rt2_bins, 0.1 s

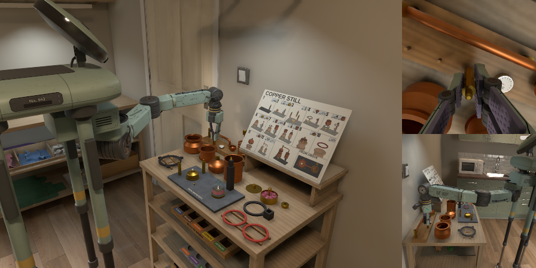R 862 162 76, 0 0 -100, 38 -93 0, 14. Base. Camera -121 -1011 715, 56 74 -38, 80 -61 0

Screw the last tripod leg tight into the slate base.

0 128 128 131 128 128 128 239 128 128 128
